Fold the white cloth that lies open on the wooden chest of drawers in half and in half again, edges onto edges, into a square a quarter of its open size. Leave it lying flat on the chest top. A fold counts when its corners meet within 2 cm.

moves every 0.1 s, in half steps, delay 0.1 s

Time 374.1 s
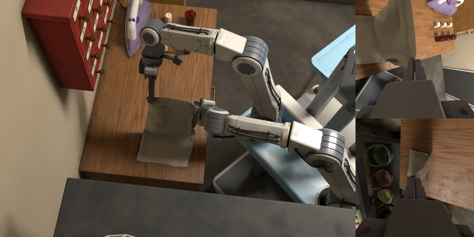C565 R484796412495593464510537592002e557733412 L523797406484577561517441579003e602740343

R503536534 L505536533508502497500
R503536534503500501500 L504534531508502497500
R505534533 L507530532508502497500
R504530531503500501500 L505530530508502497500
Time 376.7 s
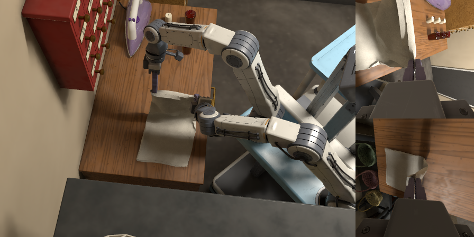C565 R486817430496594466510534594002e552737420 L524817424489568572516429569003e594747351

R492502474 L492504477491498501500
R493504471 L490506473488498501500
R493508471503500501500 L488510472487498502500
R492512469 L491512468487498502500
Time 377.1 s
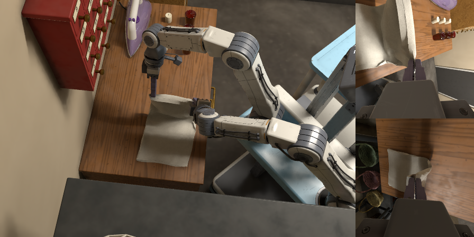C565 R485818425496594466510534594002e551736418 L523818420488572568515433573003e594747350

R490514466 L491514465485498503500
R487516463502500499500 L489518462484498501500
R485522459 L490524459481498500500
R484528458503500501500 L487528456478498500500
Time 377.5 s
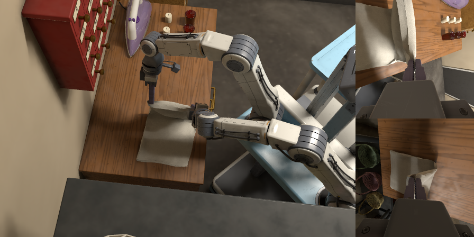C565 R483820420496595468510532594002e551736416 L521821414487578561515440579003e594747349

R486534454503500501500 L488534453475498502500
R488538453503500501500 L487538451474498500500
R487540451504500499500 L486542449474498500500
R486544449 L487544448474498500500
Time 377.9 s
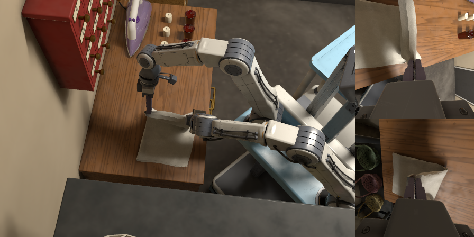C565 R481827412496595469510531595002e549737413 L519827406486586550514452587003e593748349

R485546448504500499500 L489546450472498502500
R486546447 L489546450471498500500
R486546449504502499500 L487548451471498500500
R486548449506500501500 L487548451473498499500
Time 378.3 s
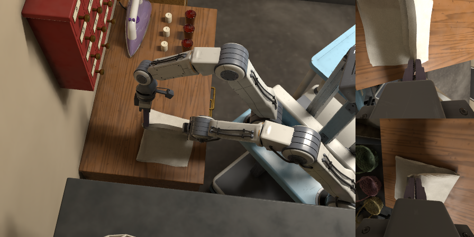C565 R478834403497596472510528595002e545739410 L517835397486593535513467593003e591750350

R487548451506500501500 L488546453474498500500
R488548453506500501500 L492542455476498499500
R490544459504500499500 L493540457478498500500
R491540465504500499500 L494538458480498499500
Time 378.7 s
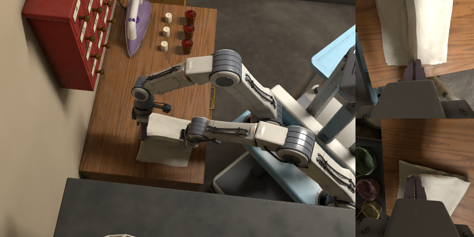C565 R476843394497597475510525596002e540741406 L515843389486597521512481597003e588753351

R492534469504500499500 L493536461482500498500
R493530471506500501500 L491534465484500498500
R495528474 L493530471487500499500
R496526476504500499500 L495528474487500499500
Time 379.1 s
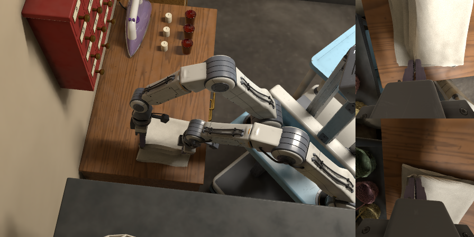C565 R475849389497597478510522597002e536744403 L514849382487599511512491599003e585756352

R498522479504500499500 L498522479490498499500
R498520482 L500518481492500498500
R497516485503500501500 L499516484494500499500
R496512491503500501500 L497514488494500499500
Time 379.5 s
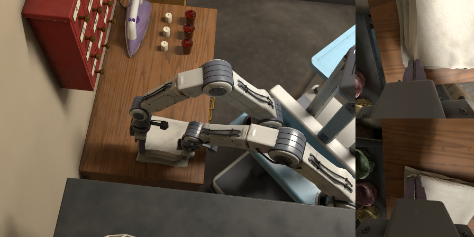C565 R474853385497598480510520597002e534745400 L513853379487599505511496599003e583758352

hold
hold
hold
hold
R501502497502502499500 L499502498
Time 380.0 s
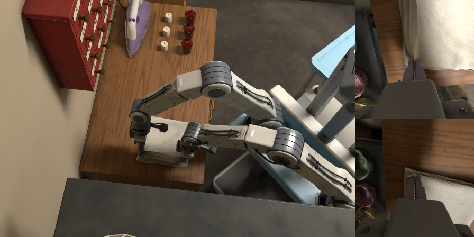C565 R474854384497598481510519598002e533746399 L513854378488599503511498599003e582759353

R499504496504502499500 L498504497501500497500
R499506496506500498500 L498506494
R499506496509500499500 L498508494499500496500
R501508497513500498500 L499510498
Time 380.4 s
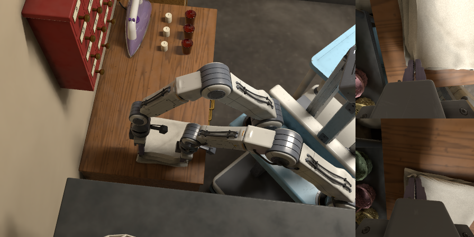C565 R474855384498599483511517598002e533746399 L512855377489599503511498599003e582760352

R499512498516500499500 L498512501
R501514502518500498500 L499512503499500498500
R502512506518500498500 L502512506
R502510506516500499500 L503510508501500497500
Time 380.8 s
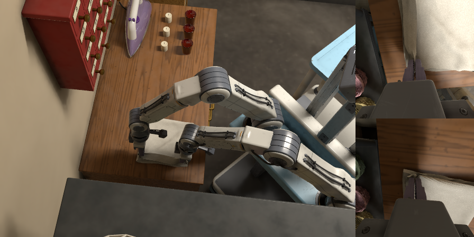C565 R474857384499600492511508599002e532747396 L512857377490600503511498599003e581761353

R500508507513500498500 L504508509
R499506506509500499500
hold
L501502502
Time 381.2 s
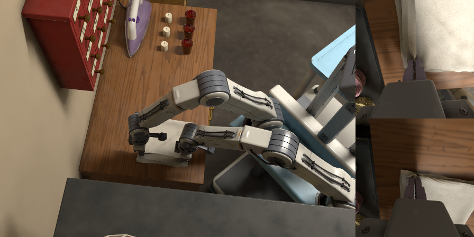C565 R474858385500600500511501599002e531749394 L513858378491600503511498599003e580763353

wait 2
L500500500
R500500500
R500502500 L500502500
R500504500 L500504500
R500506500
R500506500 L500504500
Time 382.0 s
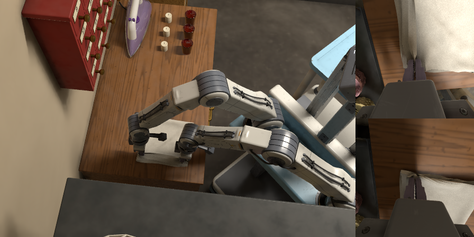C565 R474859385500600500511500599002e531749394 L513859379491600503511498599003e580763353

hold
R500504500
R500506500
R499506498500500500514 L501504497500500500514
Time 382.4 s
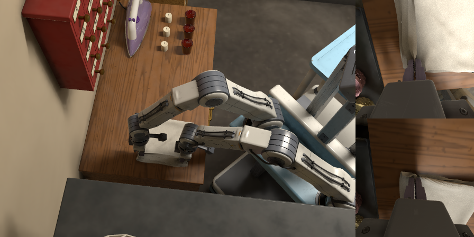C565 R474859385500600500511500599002e530749393 L513859379491600503511498599003e580763353

R499504496500500500507 L499504496500500500506
R499502496500500500503 L498502494500500500492
R501498494
R501498494500500500505 L499500496500500500508
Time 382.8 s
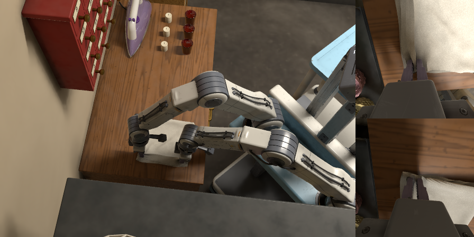C565 R474860384500600500511500599010e530749393 L513859378491600503511498599007e580763353

R500498493 L500500493
R500500493500500500504 L500498493500500500504
R498502494 L500498493
R499504496500500500504 L499500496500500500504
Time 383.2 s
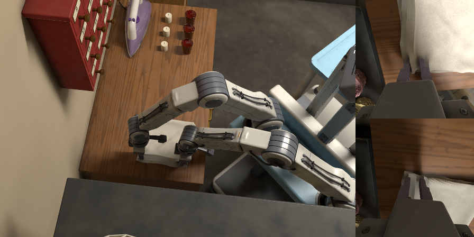C565 R474860383499600500511500599019e530749393 L513860377491600503511498599019e580763353

R499506496 L498502494
R500506493500500500505 L498504494500500500505
R500506493 L498506494
R500504493 L499506496
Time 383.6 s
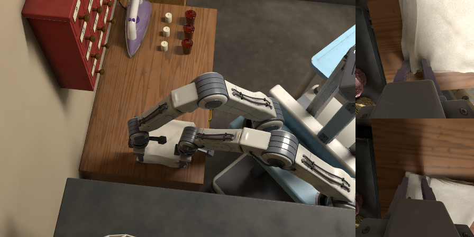C565 R474861382499600500511500599028e530750392 L512860376491600503511498599028e579763352

L499506496
L499506498
hold
hold
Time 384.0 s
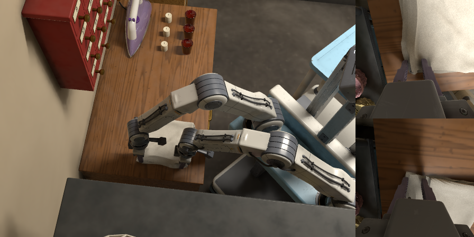C565 R474861382499600500511500599028e530750392 L512861375491600503511498599028e579763352

hold
R500500500 L500500500
R502496499500500500503 L500496500498500501506
R500490500 L500490500
R500484500500500500505 L503484501
R500478500 L502478499500500500500
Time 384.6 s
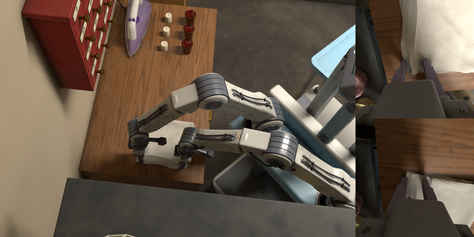C565 R474860381499600500511500599034e530750392 L512860375491600503511498599034e579763352

R497474499500500500505 L499474498500500500505
R498470501 L497474499
R498468504500500500507 L497474499500500500507
R497468509 L498474497
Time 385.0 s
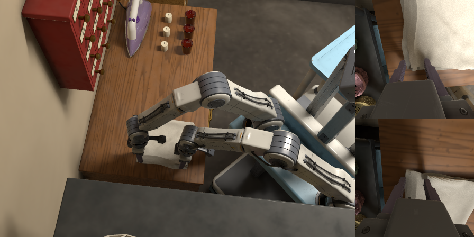C565 R473855381499600500511500599046e532748392 L512856375491600503511498599046e580761352

R496470512500500500504 L497474495500500500504
R496474512 L497478495
R499478510 L498482497
R500486507
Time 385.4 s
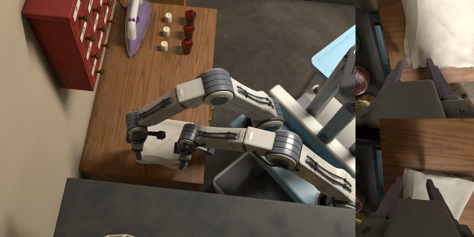C565 R473850383499600500511500599050e534746393 L512851375491600503511498599050e581760351

hold
hold
hold
R503490508500500500505 L502496499500500500504
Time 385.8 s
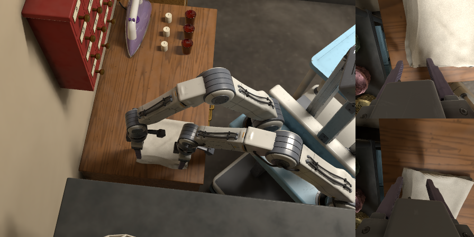C565 R473849384499600500511500599050e534746394 L511850374491600503511498599050e581759351

R507478517 L502494499
R510468529 L503492498
R512460540500500500504 L505490497
R516454547 L508488497
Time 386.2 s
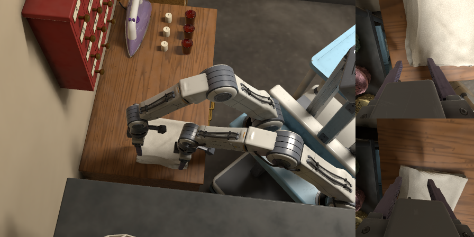C565 R474845387499600500511500599059e536744395 L512850374491600503511498599054e582759351

R519448554500500500504 L509484496501500502505
R523448559 L512484497
R523452564500500500503 L512484497499500503503
R529456569 L512484497499500503500
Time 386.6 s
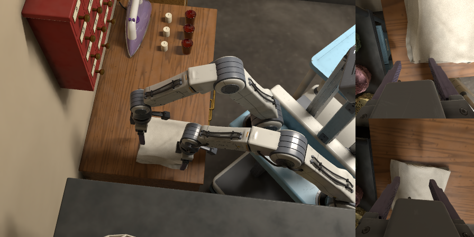C565 R477837397499600500511500599066e542740399 L513847374490599503511498599062e584757350

R537460574502500499504 L515482497499500503503
R541462581 L516482495
R542464585502500499503 L516482495499500503503
R544466591 L517482493
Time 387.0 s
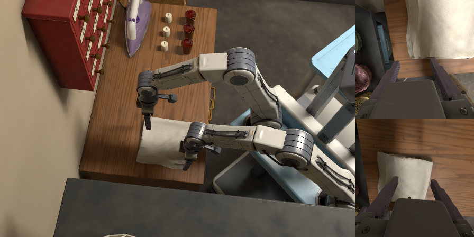C565 R483830410499600500511500599073e549736404 L516844373489599503511498599068e587753349

R546468594 L518482495501500504504
R551470596 L519482497
R555470598500500500504 L522484497501500504500
R552474597 L524486496
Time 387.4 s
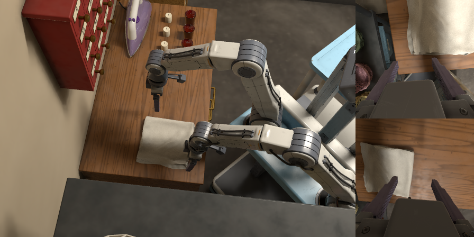C565 R491824426499600500511500599077e556733409 L519841372487599503511498599072e591749348

R551478596 L524486496499500503505
R551482588 L522486497499500503500
R551486581502500499503 L521486498499500503500
R550490575 L521488498499500503500
